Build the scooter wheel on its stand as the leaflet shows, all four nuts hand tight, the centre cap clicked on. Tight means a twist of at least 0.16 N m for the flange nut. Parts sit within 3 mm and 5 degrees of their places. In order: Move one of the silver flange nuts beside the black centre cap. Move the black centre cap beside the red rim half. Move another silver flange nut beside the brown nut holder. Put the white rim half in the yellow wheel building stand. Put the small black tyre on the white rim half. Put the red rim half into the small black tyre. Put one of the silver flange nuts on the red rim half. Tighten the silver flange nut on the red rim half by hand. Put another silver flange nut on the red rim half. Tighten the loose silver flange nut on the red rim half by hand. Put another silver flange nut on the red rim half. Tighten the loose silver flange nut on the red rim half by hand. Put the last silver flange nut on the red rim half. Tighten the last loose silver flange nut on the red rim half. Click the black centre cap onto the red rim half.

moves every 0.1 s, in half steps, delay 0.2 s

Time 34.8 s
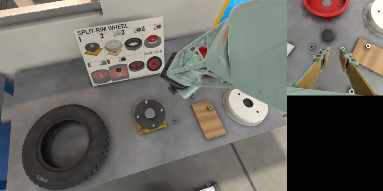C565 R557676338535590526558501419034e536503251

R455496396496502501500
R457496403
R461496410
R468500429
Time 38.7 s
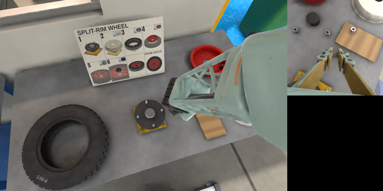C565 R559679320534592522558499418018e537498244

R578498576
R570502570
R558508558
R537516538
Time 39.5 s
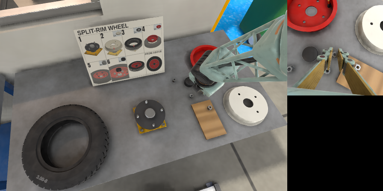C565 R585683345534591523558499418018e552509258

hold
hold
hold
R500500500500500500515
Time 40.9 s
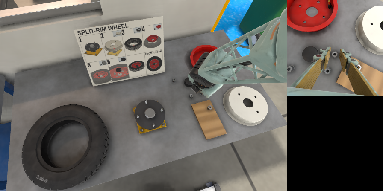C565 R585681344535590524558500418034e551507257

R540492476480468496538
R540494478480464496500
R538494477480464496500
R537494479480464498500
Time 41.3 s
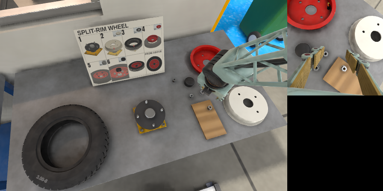C565 R592676338533592522572491431087e557503251

R537496479480462498500
R538494477482462497500
R538494477482462497500
R540492478482460499500
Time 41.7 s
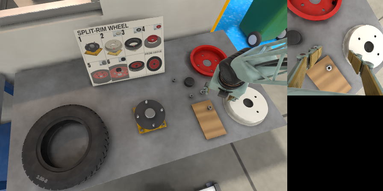C565 R600675333528594517588481456096e563502248

R541492479481460501500
R540492476481458501500
R540496476482458499500
R543494475484460499500
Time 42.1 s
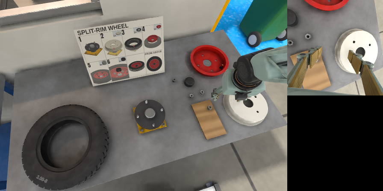C565 R609673328524596512597477487096e569501245

R542494477485464500500
R540492476489476501500
R532494482494488500500
R518498488
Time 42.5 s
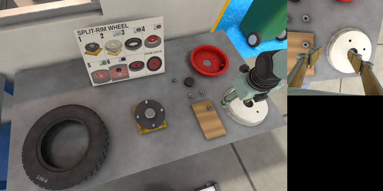C565 R618672323521598507595478520096e575501243

hold
R500500500
hold
R502502499500498500500
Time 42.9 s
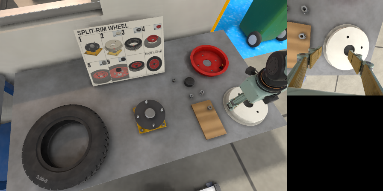C565 R622671320519598506594480526096e578500242

R505510495500486500500
R511520491500476500500
R513530491500476500500
R512534493500484500500
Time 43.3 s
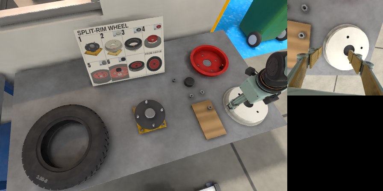C565 R623672320519598506593479530096e578501242

R507530498
R506522502501498498500
R504520501
R504518501
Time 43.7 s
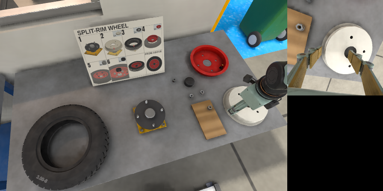C565 R625679318518598509589480542096e582503244

hold
hold
R500500500500500500464
hold
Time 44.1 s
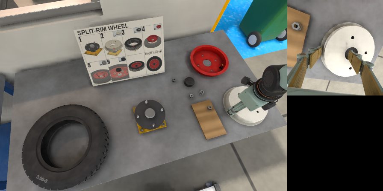C565 R626682319519598509588479542096e583505246

R500500500
hold
hold
hold
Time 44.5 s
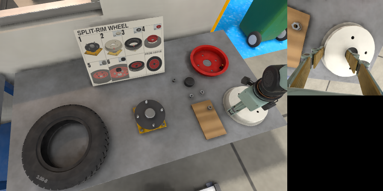C565 R626683319519598509588479542080e583505246

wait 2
R500490500
R500480500
R500470500
R500468500
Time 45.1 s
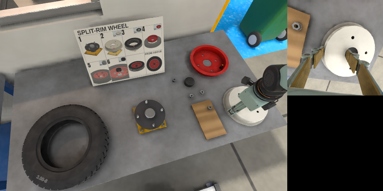C565 R626682319518598508588480542080e583505246

R500474500503500497500
hold
hold
hold
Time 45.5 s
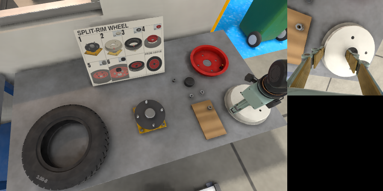C565 R626677319518598508588480542080e582502243

R500484500
R496470501
R479454500504502495500
R462446504504504495500
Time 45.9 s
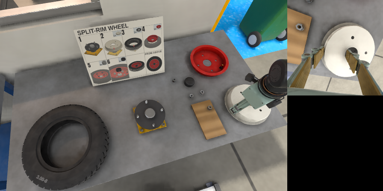C565 R626676319518598508588480542080e582502242

R436448507501506496500
R416460509501510498500
R403472512501512498500
R399480513502512499500
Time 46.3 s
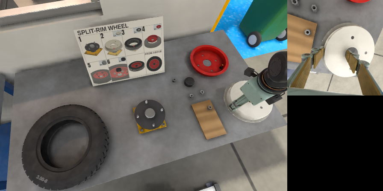C565 R618666319519598509590479539080e574497237

R395486512502510501500
R397488510502510501500
R399490511501512502500
R397490512501512502500
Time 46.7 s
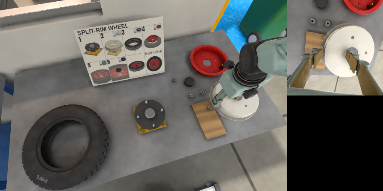C565 R596662322521597506593478530080e562495237

R397490512500510500500
R397488512502510501500
R399488513502510501500
R402490509502510501500
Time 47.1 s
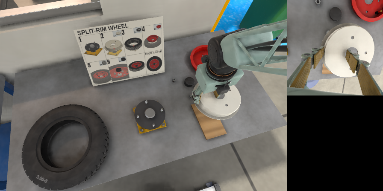C565 R574660325522598504595478520080e551495238

R412492510502508501500
R427492506502506501500
R445492505
R464494502
